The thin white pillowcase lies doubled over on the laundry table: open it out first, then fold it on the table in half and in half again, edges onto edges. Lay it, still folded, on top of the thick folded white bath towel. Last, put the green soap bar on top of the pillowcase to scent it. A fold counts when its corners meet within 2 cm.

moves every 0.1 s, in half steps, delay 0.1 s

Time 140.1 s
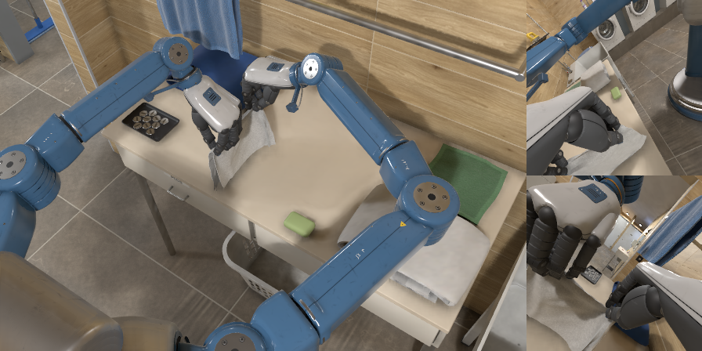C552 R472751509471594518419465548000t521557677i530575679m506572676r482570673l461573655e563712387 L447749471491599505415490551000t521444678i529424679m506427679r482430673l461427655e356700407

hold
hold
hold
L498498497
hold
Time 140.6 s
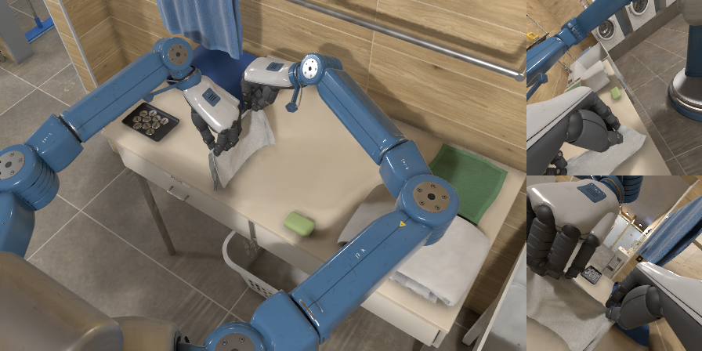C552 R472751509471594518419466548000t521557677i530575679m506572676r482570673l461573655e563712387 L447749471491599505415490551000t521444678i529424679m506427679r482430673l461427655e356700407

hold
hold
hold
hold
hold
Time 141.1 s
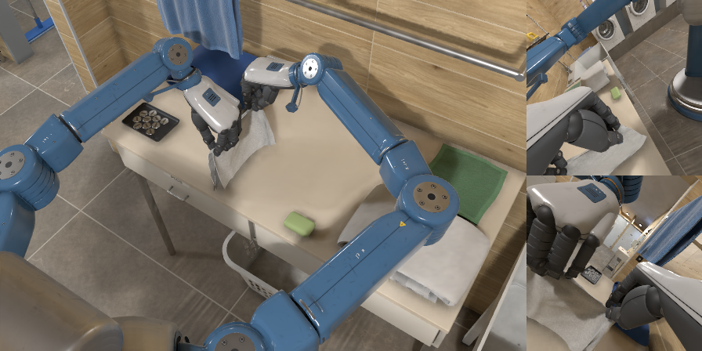C552 R472751509471594518419466548000t521557677i530575679m506572676r482570673l461573655e563712387 L447749471491599505415490551000t521444678i529424679m506427679r482430673l461427655e356700407

hold
hold
hold
hold
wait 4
R510510489 L510510489503500505500
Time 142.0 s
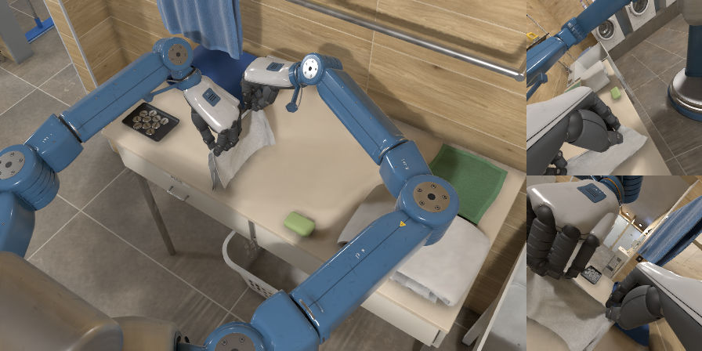C552 R472751509471594518419466548000t521557677i530575679m506572677r482570673l461573655e563712387 L447749471491599505415490551000t521444678i529424679m506427679r482430673l461427655e356700407

R521522480499502503500 L523522484508500509500
R534526475 L537528476507500508500
R539526472 L541526471
R537528473 L540528469
R536532474 L537530473e531514498
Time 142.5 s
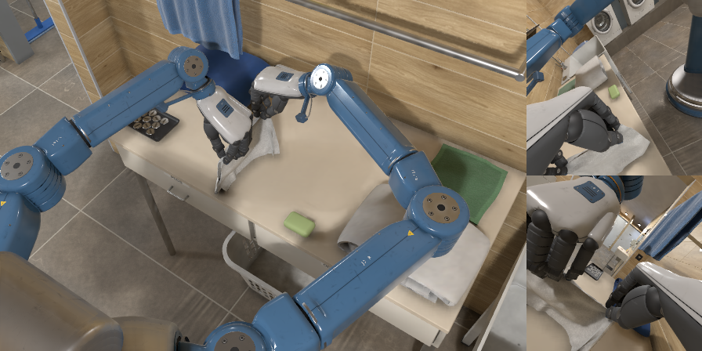C552 R480757504470593519420464549000t521557677i530575679m506572677r482570673l461573655e569715379 L455756466486599508415484551000t521444678i529424679m506427679r482430673l461427655e360702407

R537532476501500502500e516510476 L536532474500500500500
R537534476 L536532474
R537534476501500502500 L536534474
R534538475501498502500 L536536474502500499500
R536538474 L536538474
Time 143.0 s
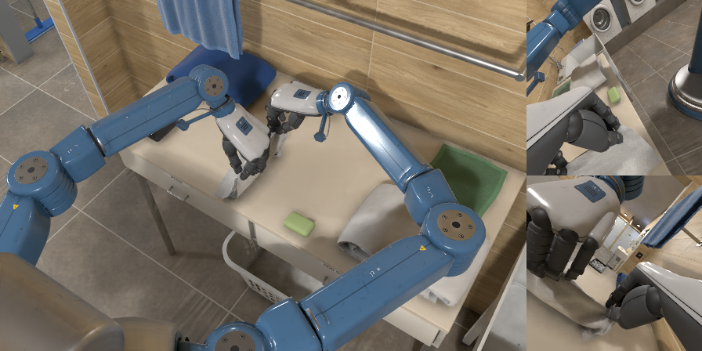C552 R490767498468593520421463548000t521557677i530575679m506572677r482570673l461573655e574718371 L466766460485599508415483551000t521444678i529424679m506427679r482430673l461427655e366706406

R534536475499500503500 L536536474503502501500
R533536478 L531536474
R533538478 L531538474
R533540478 L532540476
R531538477 L532538476e535520493
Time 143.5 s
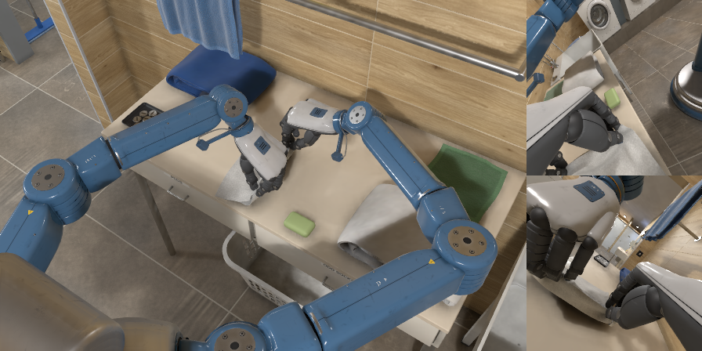C552 R500779492467592520421461548000t521557677i530575679m506572677r482570673l461573655e578721363 L475777454484598509416482551000t521444678i529424679m506427679r482430673l461427655e372713405

R527534479e503504493 L529532478
R523526484499500498500 L522524482
R511510491 L510512489
hold
hold
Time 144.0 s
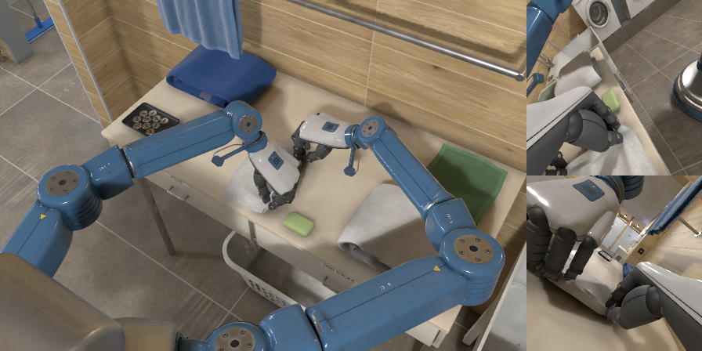C552 R506786488467592520421462548000t521557677i530575679m506572677r482570673l461573655e579721360 L482785450484598509416482551000t521444678i529424679m506427679r482430673l461427655e376715405

hold
hold
hold
hold
L498498497
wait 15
Rt503528488i498483493m500496498r500501500l500501500 Lt504468487i499517493m500508495r500499500l500499500
Rt502511494i499498498m500507500r500511501l499509501 Lt502484493i500505496m500498497r499490501l499492501
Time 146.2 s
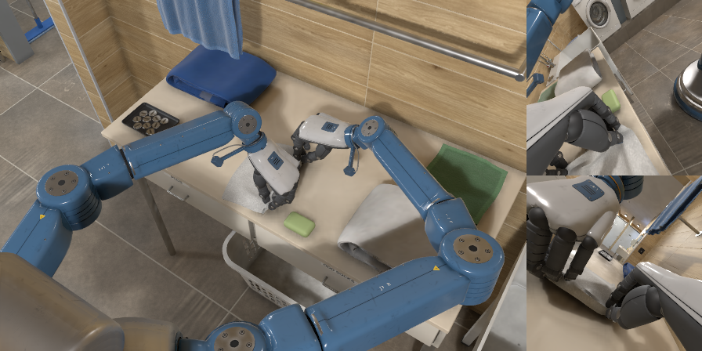C552 R506786488467592519421462548000t521557677i530575679m506572677r482571673l461573655e579721361 L482785450485598509416482551000t521444678i530424679m506427679r482430673l461427655e376715405

Rt500486499i500516499m500522501r500522501l499519501 Lt501507498i500489499m500490498r500484501l499483501
Rt500475501i500523500m500527502r500527501l498526500 Lt500518499i500485500m500482500r501481500l500478500
Rt500470502i500522500m500521501r501516499l501520499 Lt500522500i500483500m500484500r501488499l501485499
Rt500484501i500514500r501511499l502513499 Lt500515501m500487501r500490499l501492499
Rt500496500i500505499m500503500r500505499l502506499 Lt500505500i500496499m500494500l500497499
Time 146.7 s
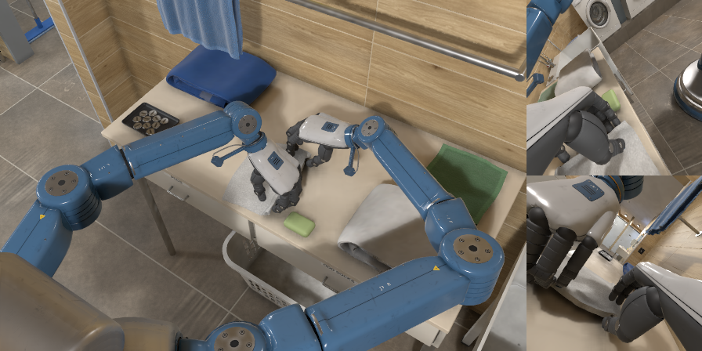C552 R506786488467592519421462548048t521531677i530600678m506600678r483598673l460602655e579721361 L482784450485598509416482551035t521462676i530406678m506408677r483409672l461404655e376715405

Lt500499500m500498501l500498500
Lt500499500i500501500
Lr500499500
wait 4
R500494496 L500492496
R501488495498500497500 L503478493
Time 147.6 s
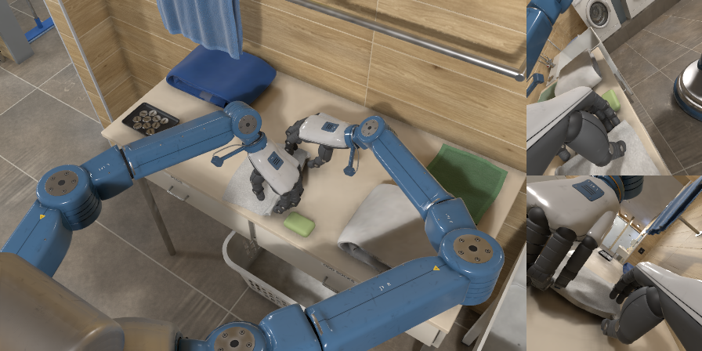C552 R506786488467592519421462548048t521532677i530601678m506601678r482602672l461605655e579721360 L482784450485598509416482551036t521462677i530406678m506405678r482404672l461402655e376715405

R503482493496500493500 L504462491499498498500
R505474492497500490500 L502450487497492495500
R505470492496500489500 L491448489498486492500
R504466495492500486500 L471456487497484490500
R503466501490498483500 L454468485496484489500
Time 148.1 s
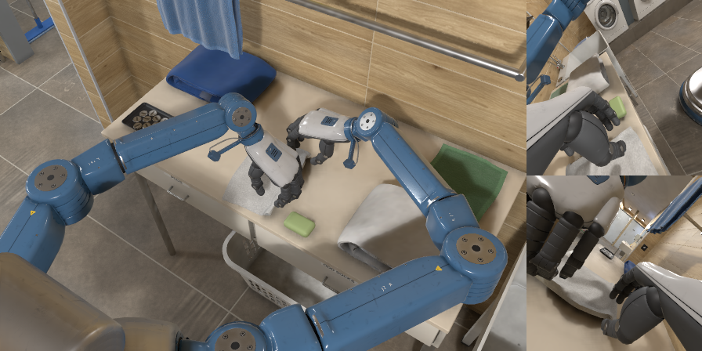C552 R508780487476596515418472550048t521532677i530601678m506601678r482602672l461605655e579718361 L481773447489599507411487544036t521462677i530406678m506405678r482404672l461402655e367710406

R501466506490498483500e487498524 L443480487494484490500e417504510
R500470512490500483500e481490539 L440488489494484490500e418506507
R500480516490500483500 L440490489494484490500
R497482523491500485500 L442492488494484490500
R497490523492500486500 L446492488495486491500
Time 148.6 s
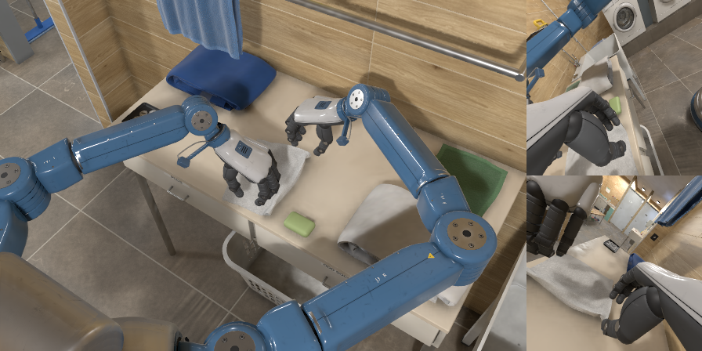C552 R510774491491599505415489552048t521532677i530601678m506601678r482602672l461605655e575715370 L466769444498600502405498530036t521462677i530406678m506405678r482404672l461402655e342711408

R496492516496500489500 L459494490495490496500
L478496494496496498500
hold
R501496497 L501498497
hold
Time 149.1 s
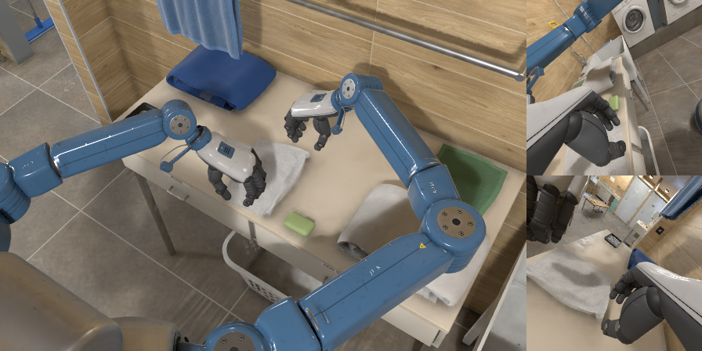C552 R510774493496600503415495552048t521532677i530601678m506601678r482602672l461605655e572715374 L461769443501600500403501526036t521462677i530406678m506405678r482404672l461402655e334713407

hold
hold
L497498499
R498496497 L497498499
hold
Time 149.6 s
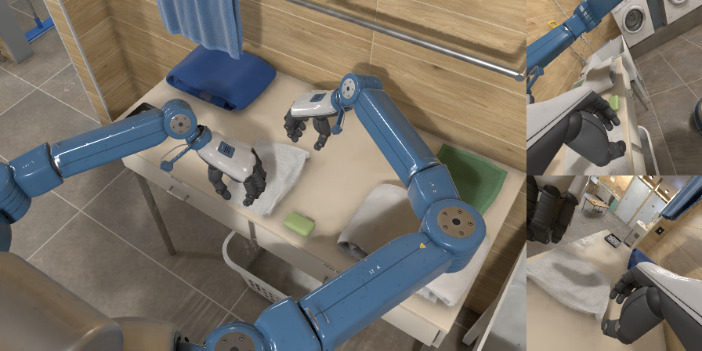C552 R509774493496600503415495552048t521532677i530601678m506601678r482602672l461605655e572715374 L461769444501600499403501526036t521462677i530406678m506405678r482404672l461402655e334713407

hold
L487496501504492491500e472506496
L474494504508486481500e438518490
R496496498 L463494508509482476500e421530484
L465496507507480473500e421536482
L465496507507480473500
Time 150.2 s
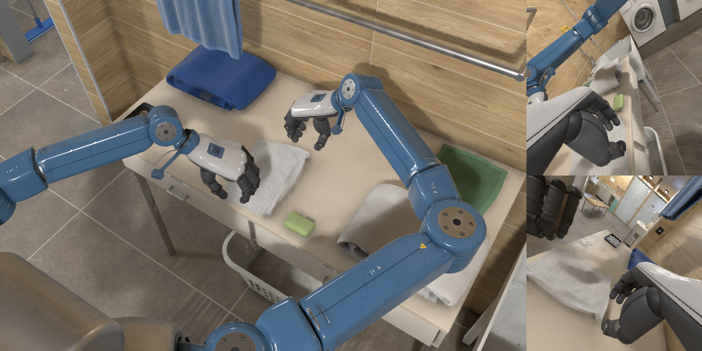C552 R509773493496600503415495552048t521532677i530601678m506601678r482602672l461605655e572715374 L456768446514599506402513515036t521462677i530406678m506405678r482404672l461402655e317716404

L466500506507480473500
R501496497 L467496508509480472500
L466500506509480472500
L466500506508480474500
L467504508508480474500e444530468
